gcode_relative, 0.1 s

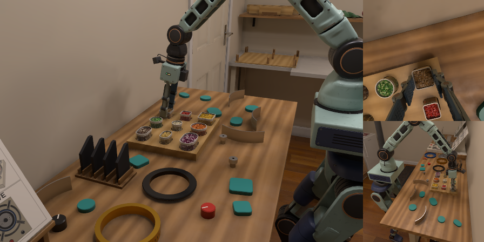R 601 6 56, 18 0 -98, 1 -100 0, 44. Base. Camera 149 1008 496, 33 -85 -41, -93 -37 0

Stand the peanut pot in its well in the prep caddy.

G91 G1 X0.0 Y0.0 Z0.0 A0.0 B0.0 C0.0 S63.9
